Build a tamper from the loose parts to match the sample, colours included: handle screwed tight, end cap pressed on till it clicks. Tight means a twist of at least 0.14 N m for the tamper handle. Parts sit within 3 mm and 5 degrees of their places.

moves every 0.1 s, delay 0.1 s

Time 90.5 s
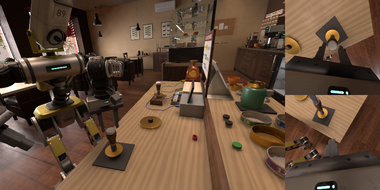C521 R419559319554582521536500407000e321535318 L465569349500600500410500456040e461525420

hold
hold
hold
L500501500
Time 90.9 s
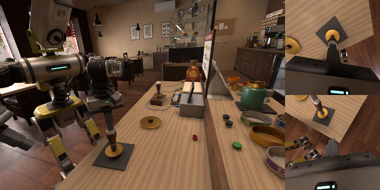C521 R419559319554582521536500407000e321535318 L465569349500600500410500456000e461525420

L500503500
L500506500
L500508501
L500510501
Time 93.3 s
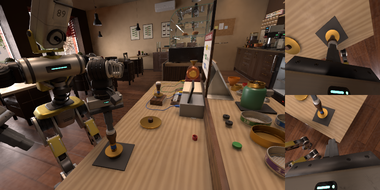C521 R418559319554582521536500407000e321535318 L465569349500600500410500456000e461526420

hold
L500500500500500500540
L500501500500500500540
L500501500500500500540
L500500500500500500511
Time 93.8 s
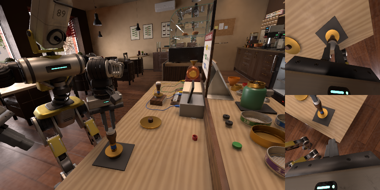C521 R419559319554582521536500407000e321535318 L465569349500600500410500456040e461526420

L500500500
hold
L500503500
L500506500
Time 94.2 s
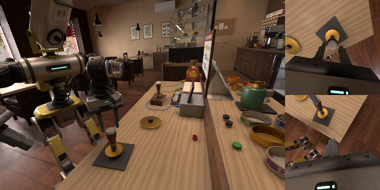C521 R419559319554582521536500407000e321535318 L465569349500600500410500456041e461526420

L500508500
L500507500
L500505500
hold
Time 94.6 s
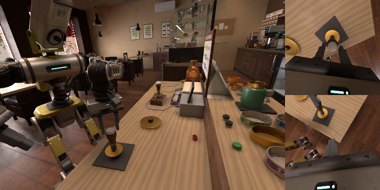C521 R419559319554582521536500407000e321535318 L465572349500600500410500456041e461527421

hold
hold
L500500500500500500460
hold
hold
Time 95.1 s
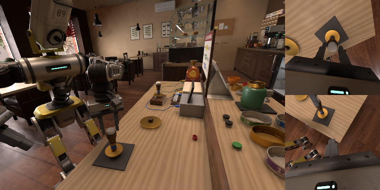C521 R419559319554582521536500407000e321535318 L465572349500600500410500456030e461527421

hold
L500499500
L500497500
hold
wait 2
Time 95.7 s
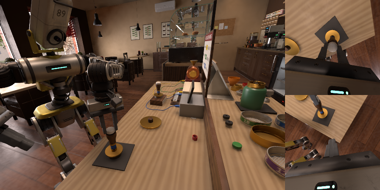C521 R419559319554582521536500407000e321535318 L465571349500600500410500456030e461527421

L500500500
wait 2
L500494500
L500488500
L500482500
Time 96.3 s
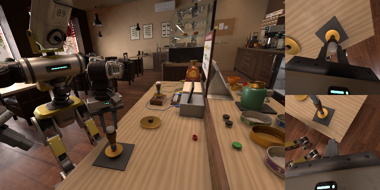C521 R419559319554582521536500407000e321535318 L465569349500600500410500456030e461526420

L500480500
L500481500
L500486500
hold
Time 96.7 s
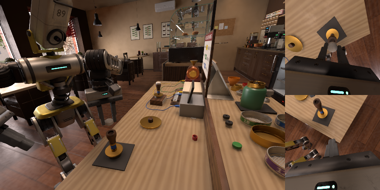C521 R418559319554582521536500407000e321535318 L465562349500600500410500456030e461522420

L500502500
L500511500
L501518500
L501519500
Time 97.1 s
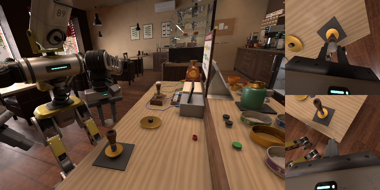C521 R418559319554582521536500407000e321535318 L465565349500600500410500456030e461523420

L500517500
L499513500
L500510500
hold
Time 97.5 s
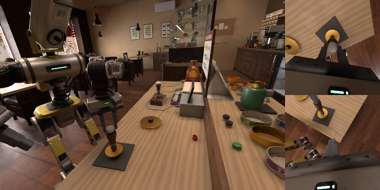C521 R419559319554582521536500407000e321535318 L465571349500600500410500456030e461527421

hold
L500500500
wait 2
L500502500
L500504500
L500505500
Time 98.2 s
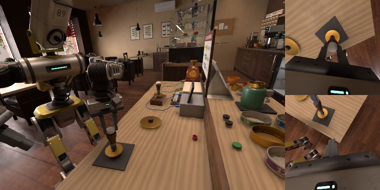C521 R418559319554582521536500407000e321535318 L465572349500600500410500456030e461527421

L500505500
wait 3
L499504500
L499503500
hold
hold
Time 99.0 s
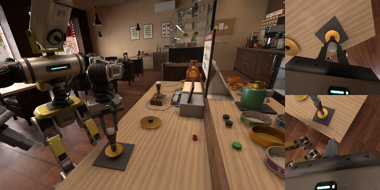C521 R418559319554582521536500407000e321535318 L465572349500600500410500456030e461527421

L499504500
hold
hold
L500505500
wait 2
L500505500501500500515
L500505500501500500510
hold
L499500500
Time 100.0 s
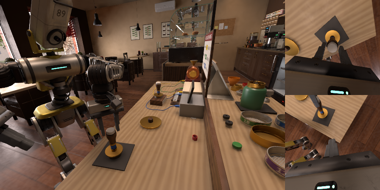C521 R418559319554582521536500407000e321535318 L465573349500600501410500456041e461528420

L499494500
L500487500
L501486500
hold
